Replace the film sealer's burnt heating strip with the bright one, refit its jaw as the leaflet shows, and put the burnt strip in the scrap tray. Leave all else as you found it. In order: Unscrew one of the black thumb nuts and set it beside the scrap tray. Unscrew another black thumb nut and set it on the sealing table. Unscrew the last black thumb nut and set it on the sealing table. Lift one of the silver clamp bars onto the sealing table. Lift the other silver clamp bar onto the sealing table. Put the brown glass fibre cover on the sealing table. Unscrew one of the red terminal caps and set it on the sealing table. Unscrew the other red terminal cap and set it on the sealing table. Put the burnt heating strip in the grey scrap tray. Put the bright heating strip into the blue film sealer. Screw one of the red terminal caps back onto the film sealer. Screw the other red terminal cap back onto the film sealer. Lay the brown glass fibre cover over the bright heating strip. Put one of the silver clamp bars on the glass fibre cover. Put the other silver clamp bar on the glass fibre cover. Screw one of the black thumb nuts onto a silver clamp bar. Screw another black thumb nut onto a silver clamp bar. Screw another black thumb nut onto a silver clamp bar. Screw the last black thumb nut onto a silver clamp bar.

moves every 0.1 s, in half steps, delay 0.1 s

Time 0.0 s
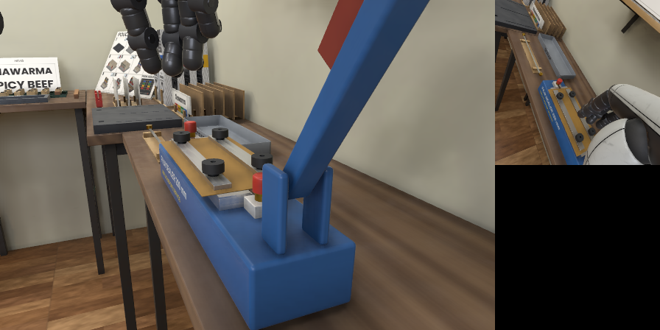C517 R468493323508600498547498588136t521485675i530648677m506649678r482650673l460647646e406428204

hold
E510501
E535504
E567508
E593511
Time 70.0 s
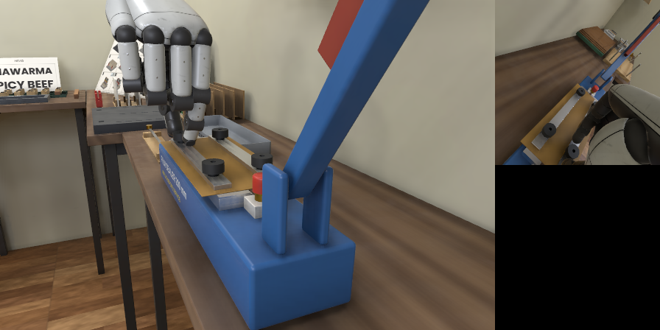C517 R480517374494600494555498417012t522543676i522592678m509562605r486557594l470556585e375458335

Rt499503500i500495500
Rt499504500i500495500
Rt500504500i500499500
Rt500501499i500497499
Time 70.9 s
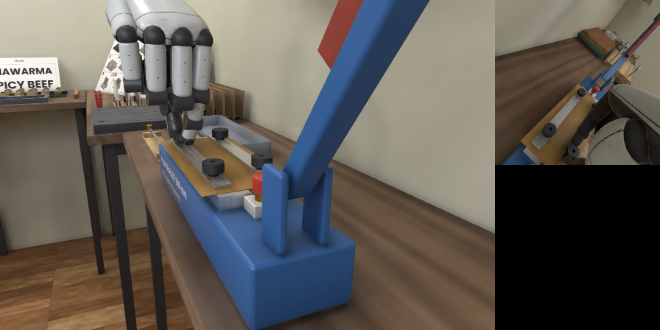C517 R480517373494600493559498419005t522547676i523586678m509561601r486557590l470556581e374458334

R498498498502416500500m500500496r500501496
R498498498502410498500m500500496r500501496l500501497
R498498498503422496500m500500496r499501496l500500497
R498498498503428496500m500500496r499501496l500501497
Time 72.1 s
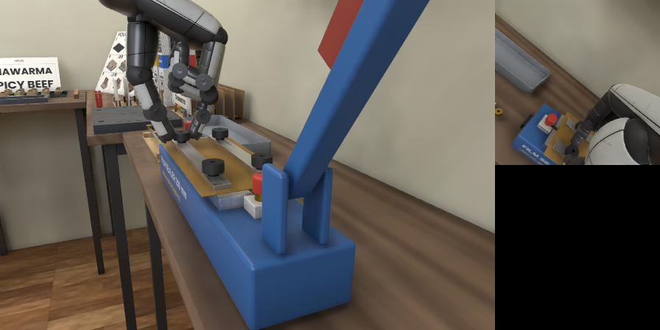C517 R477517372506600493587499548005t523548676i523586678m509563589r486560580l468559572e352460328

R500500498502442500500
R500500498502440500500
R500500498502438502500
R500500498501432504500
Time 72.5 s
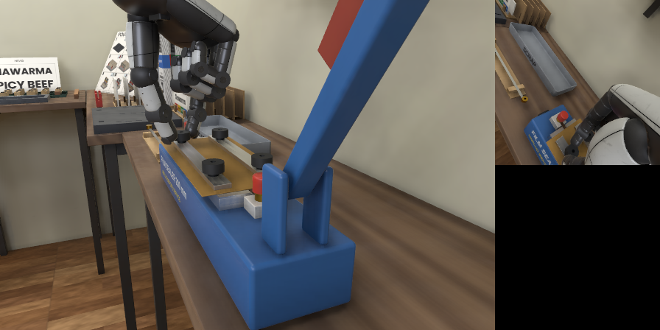C517 R477517371509600496560498580005t523548676i523586678m509563589r486560580l468559572e359459331

R500500498501426504500
R500500498502430502500
R498500498501440504500
R498500498501462504500
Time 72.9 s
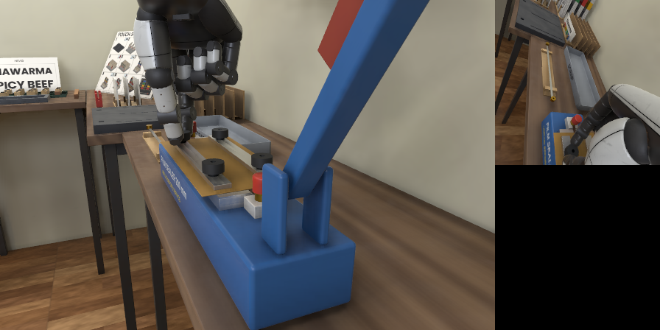C517 R477517370510599500512498599005t523548676i523586678m509563589r486560580l468559572e375458333

R500500498501484504500
hold
hold
R498498500
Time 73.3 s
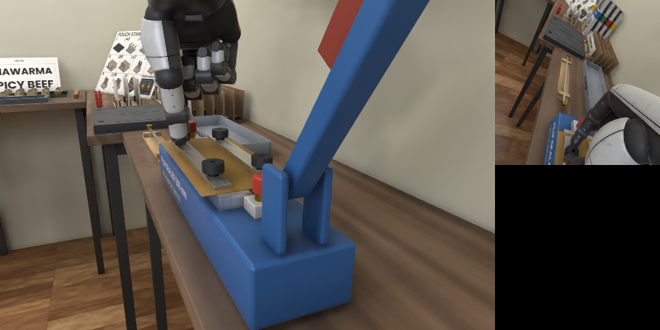C517 R477517369509600503494498600005t522548676i523586678m509563589r486560580l468559572e382459333

R498496500
hold
R498496500
hold
hold
R498496500
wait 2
Rt500504499i501495499
Rt500501500i500501500
Rt500499500
Rt500499500i500501500
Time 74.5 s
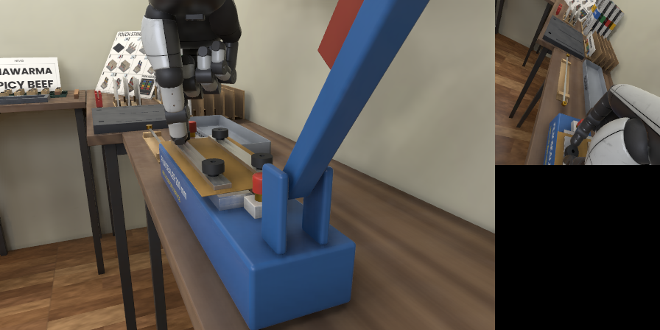C517 R477516370508600503494498600006t522547677i523587679m509563589r486560580l468559572e382459333

Rt500498500i499502500
Rt500497500i499503500
Rt500494500i499506500m500501504r500500504l501498504
Rm500499506r500498505
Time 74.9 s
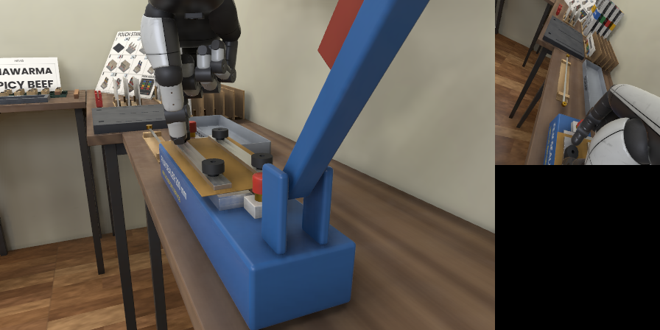C517 R477516370508600503494498600011t522544677i522590678m509563589r486560580l468559572e382459333

Rt500496500m500498511r500496506l501497508
Rm500500507r500498507l501499505
Rm499501506r500499506l501500504
Rm499500503r500501505l501500502
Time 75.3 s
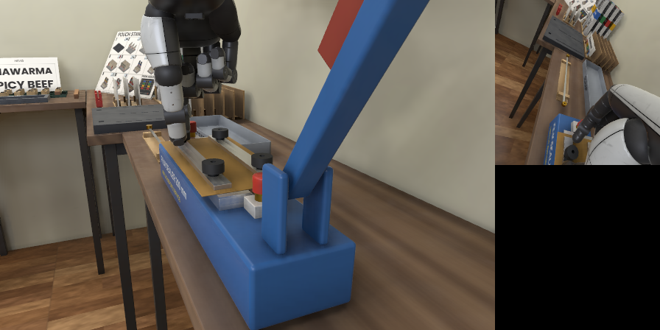C517 R477516370508600503494498600018t522539677i522594679m509562600r486557589l469556580e382459333

Rm500500503r500500503l500500502
R498504500m500500503r500500503l500500503
R498504500498512500500m500500503l500500502
R498502500500532500500
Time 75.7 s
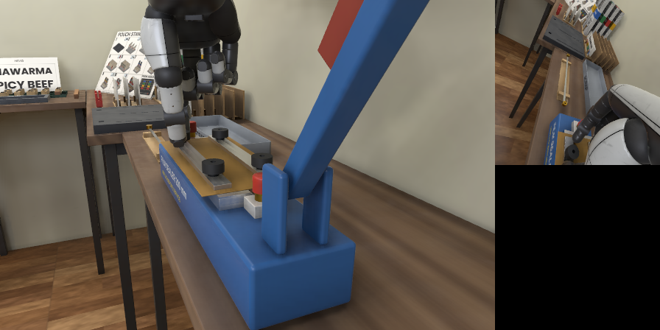C517 R477517370508600502495498600018t522539677i522594679m509562604r486557593l469556584e382459333

R498498500500550498500l501499501
R500498498500566498500m500500501
R498498500500574498500
R498498500500572498500
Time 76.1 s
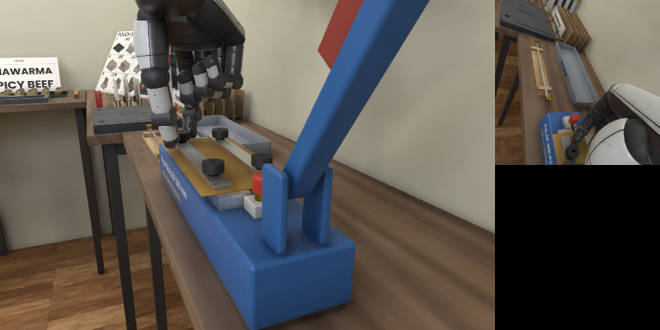C517 R477517370507600499536499593017t522539677i522594679m509561605r486557594l470555585e372458332

R498496500499564496500
R498496500499562496500
R498498498499558496500
R498500498498556498500
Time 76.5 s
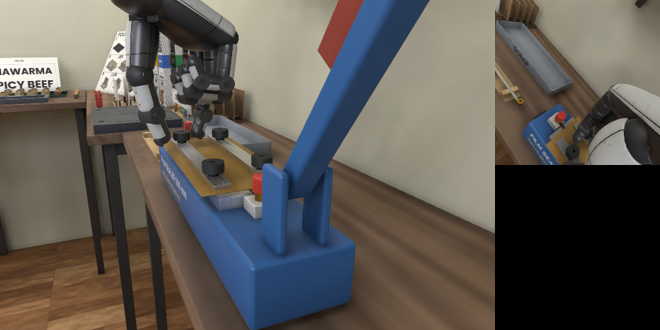C517 R477517371505600495575499566017t522539677i522594679m509561605r486557594l470555585e357459330

R500500500498554498500
R500498500498552498500
R500498500498552498500
R500496500498554498500
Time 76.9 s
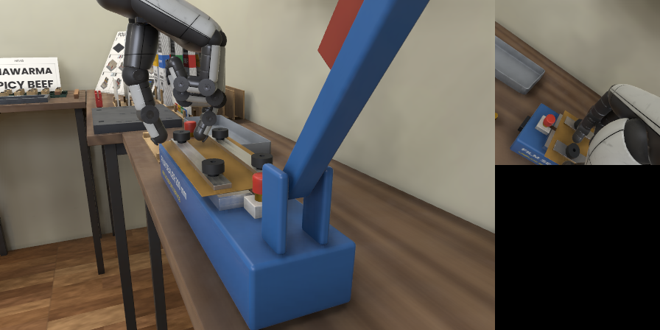C517 R477517372503600493593500536017t522539677i522594679m509561605r486557594l470555585e351460327

R500498500498554498500
R500498500498556500500
R500500500498564500500
R502500498498572500500
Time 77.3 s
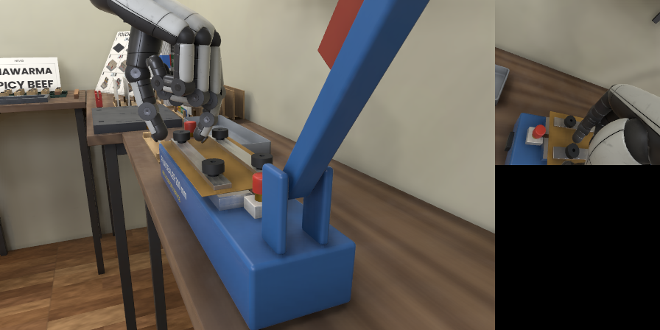C517 R478517373500600493599499489017t522539677i522594679m509561605r486557594l470555585e353460324

R502500498498582500500
R502498500498592502500
R502500500498586502500
R502500500497568504500
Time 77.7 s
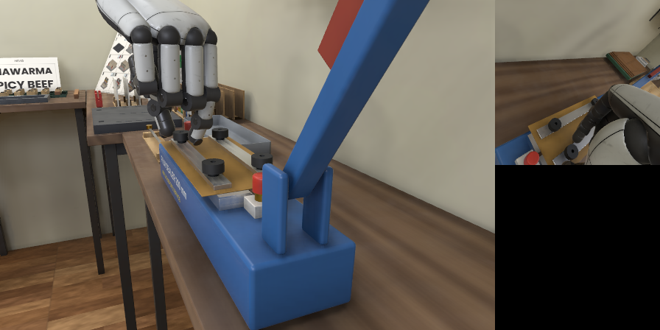C517 R479517373497600495574499433017t522539677i522594679m509561605r486557594l470555585e364458328

R500500500497540504500
R500500500497516504500
hold
hold
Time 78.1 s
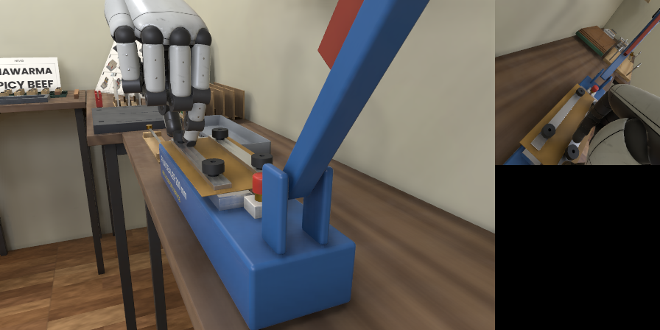C517 R480517373495600495555498416017t522539677i522594679m509561605r486557594l470555585e374458334

Rt500501500i500498500
Rt500505500i500493500
hold
Rt499505500i500493500
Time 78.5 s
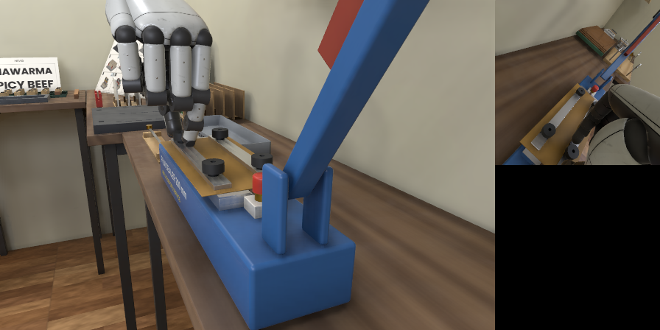C517 R480517373494600494555498416012t522542677i522590679m509561605r486557594l470555585e375458335

Rt500504500i501493500
Rt500504500i500498499
Rt500501499i500495498
Rt500505498i501492497m500500498r500500498l500501498
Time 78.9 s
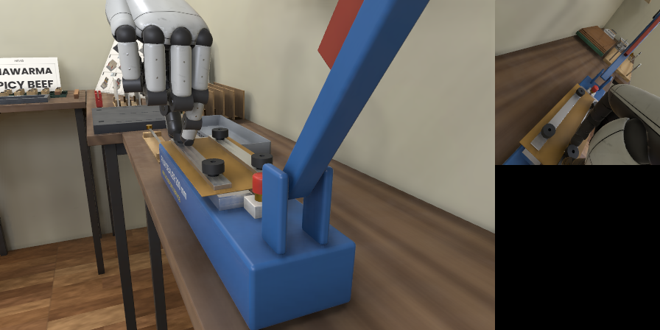C517 R480517373494600494555498416007t521545677i522587679m509562606r486557594l470555585e375458335

Rt501508497i502488497m500499495r500500496l500500496
Rt501510498i502487497r500500496l501500496
Ri502488497m500500495r500500496l501501496
R498498500500488500500m500500495r500500496l501501496
R500500500500468500500r500500496
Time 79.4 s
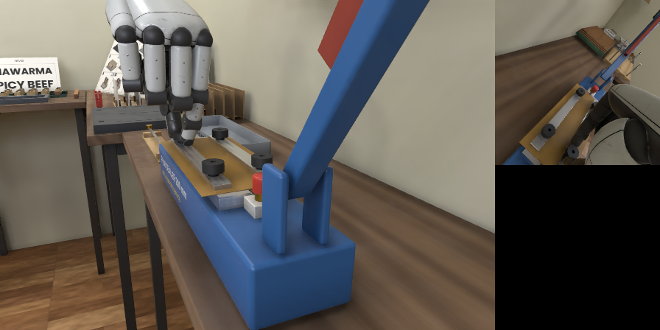C517 R480517373494600494555498416006t521546676i522585679m509561601r486557590l470556581e375458335

R500500500500442500500m500500496r500501496l500501497
R498498498502416500500m500500496r500501496l500501497
R498498498502410498500
R498498500503416496500t500509497m500500496r499501497l500501497
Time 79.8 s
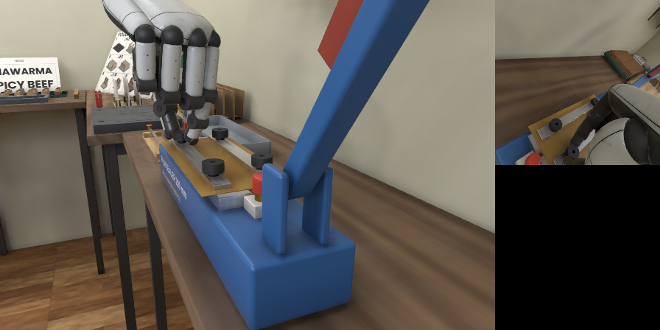C517 R479517373495600492584499445006t522546677i522585679m509562595r486557584l470557576e365458328

R498500500503424496500
R498500500503434496500m500501497r499502498
R498498500502444498500t499509498m500502498r500502498l500501499
R498500500504446499500
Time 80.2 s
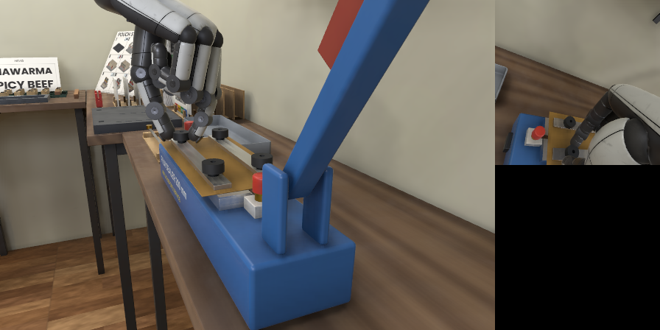C517 R478517373501600491600499500006t523546676i522585679m509562591r486558581l469558573e353460324

R498500498504446499500m500501499r500502499
R496498497502446498500
R498500498502446500500
R498500498502448500500
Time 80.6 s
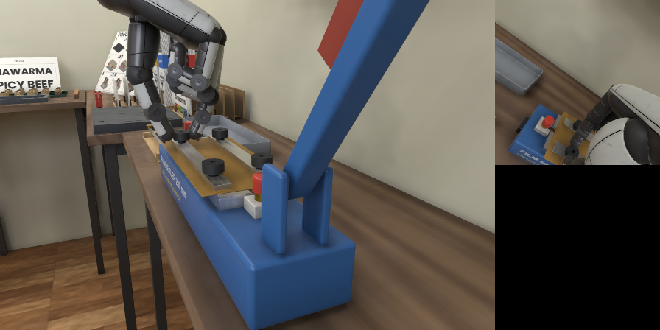C517 R477517372505600492592499539006t522547676i522585679m509564589r486561580l469559572e351460327

R498498498502446500500
R498500498502442500500
R500500498502442502500
R498498498502438502500
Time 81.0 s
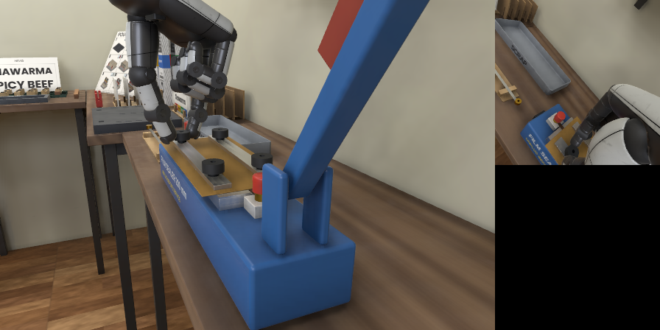C517 R477517371508600495568498573006t522547676i522585679m509564589r486561580l469559572e357459330

R498500498502432502500
R500500498502426502500
R500500498501430504500
R498500498501442504500
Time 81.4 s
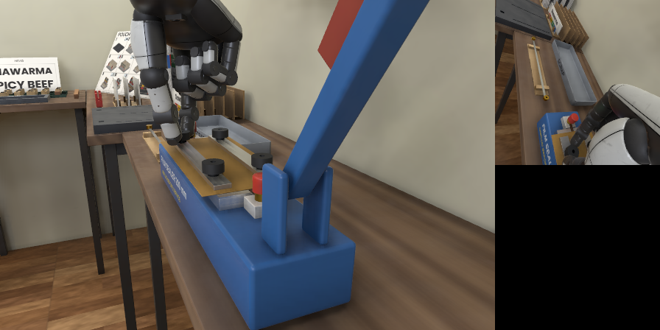C517 R477517370510599499524498597006t522547676i522585679m509564589r486561580l469559572e371458332

R498500498499462504500
R500500498499482504500
hold
R498500498
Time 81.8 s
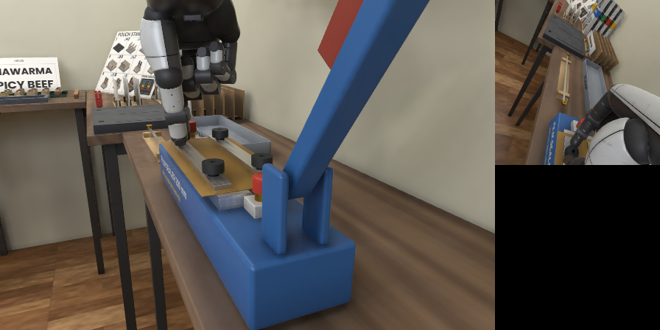C517 R477517370509600502494498600006t522547676i522585679m509564589r486561580l469559572e382459333

hold
R498498498
R500496498
hold
R498494498
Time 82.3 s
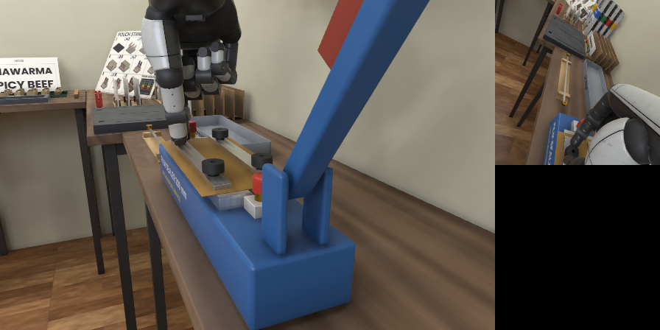C517 R478517370508600502494498600006t522547676i522585679m509564589r486561580l469559572e382459333

hold
hold
hold
hold
hold
R498498500
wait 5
Rt499508497i502488496
hold
Rt499507498i502489497
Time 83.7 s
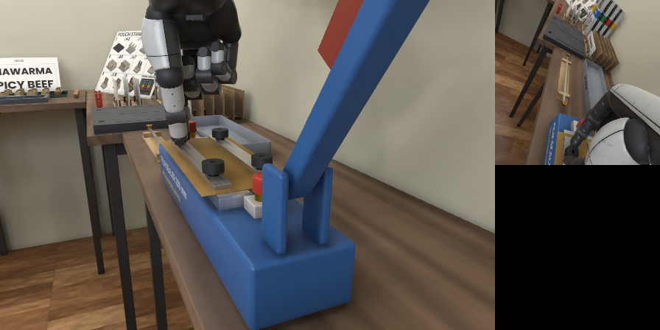C517 R477517370508600502494498600006t522547676i523585679m509564589r486561580l469559572e382459333

R498498498t500503500i501495499
Rt501500500i499501500
Rt500499500i499501500
Rt500499500i500501500
Rt500498500i500502500
Rt500496500i500503500
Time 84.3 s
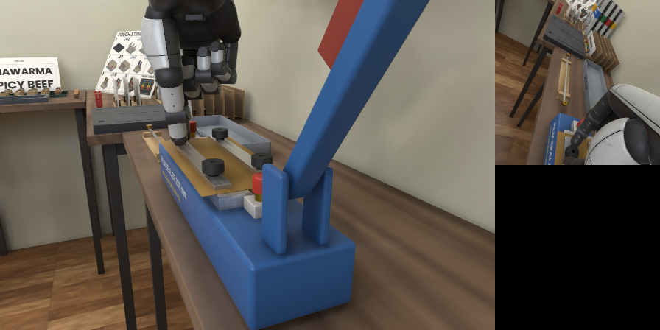C517 R477517370508600502494498600009t522545676i522587679m509564589r486561580l469559572e382459333

Rt500493500i499508499m500498507r500499502l501498505
Rt500496500i499506499m500499506r500497509l500498504
Rm499499510r500498506l501497508
Rm499500506l500499505
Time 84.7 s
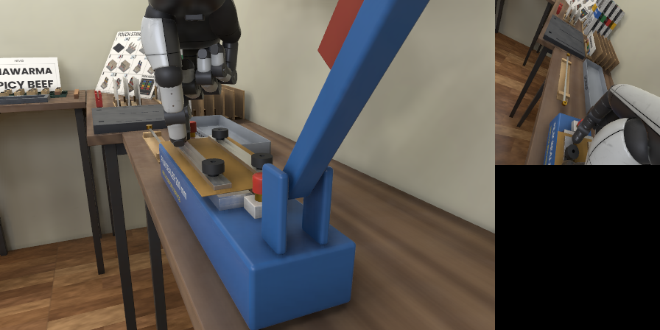C517 R477517370508600502494498600018t522539676i522594678m510562595r486559583l469558576e382459333

R498500500i500499500m499501505r500500503l500500504
R498502498m500500503l500500502
R498502498500514500500m500500503r500500503l501500502
R498500500500536500500m500500503r500500503l501500502
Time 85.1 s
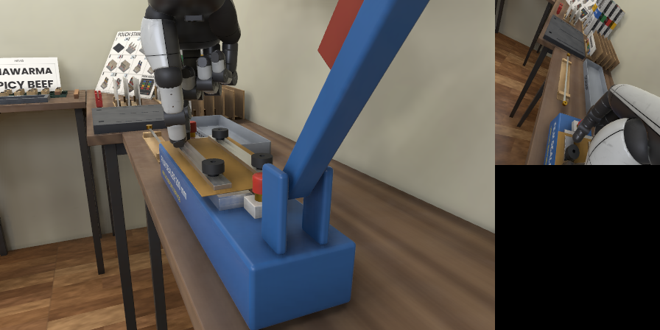C517 R477517370508600502494498600018t522539676i522595678m509562601r486558589l469556582e382459333

R498500500500556500500m500500503r500500503l501500502
R498500500500568498500l500499502
R498496500501572496500r500499502l500499501
R498494500501570496500
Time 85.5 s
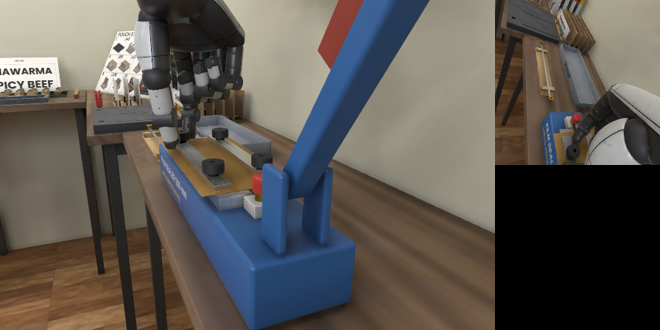C517 R477518370507600499531499595017t522539676i522594678m509562605r486558592l470556584e371458332

R498496500501562496500
R498498500499560496500
R498498498498558498500
R498496500498556498500
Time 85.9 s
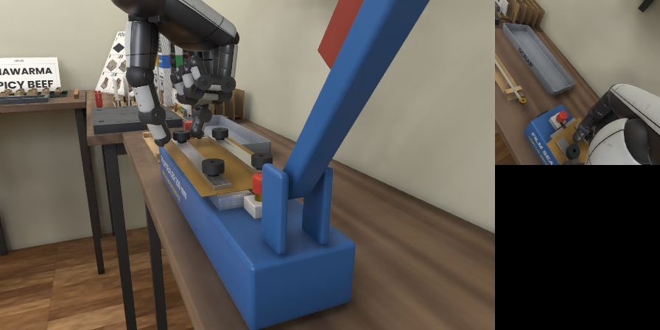C517 R477517371506600496572499569017t522539676i522594678m509562605r486557594l470555585e357459330

R500498500498552498500
R500498500498554498500
R500500500498554498500
R500498500498554498500
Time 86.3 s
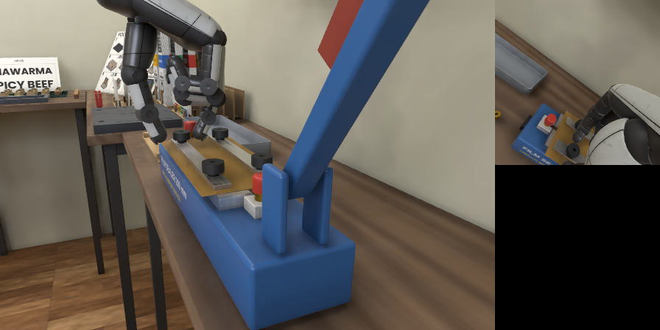C517 R477517372503600494594499534017t522539676i522594678m509562605r486557594l470555585e351461327

R500498500498554498500
R502498500498558500500
R502500500498564500500
R502500500498572500500
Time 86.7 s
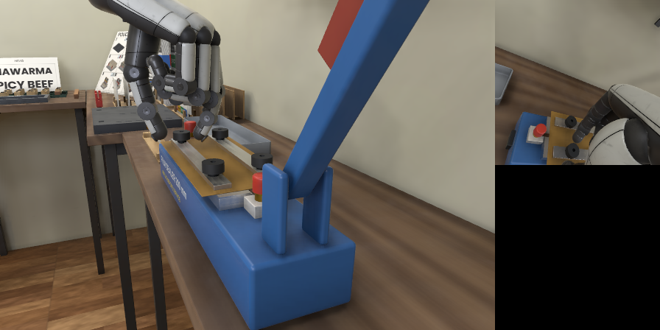C517 R477517373501600493600499493017t522539676i522594678m509562605r486557594l470555585e352460323

R502498500496580501500
R502500500497590504500
R502502500498598502500
R502502500497598504500
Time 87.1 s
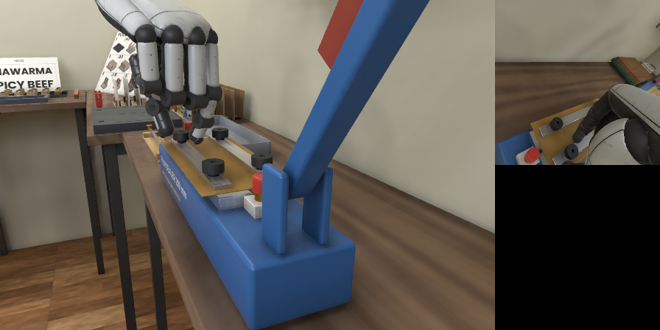C517 R479517373497600494578499437017t522539676i522594678m509562605r486557594l470555585e365458328

R502500502497582504500
R502502500497560504500
R500500498497534504500
R500500498499514504500
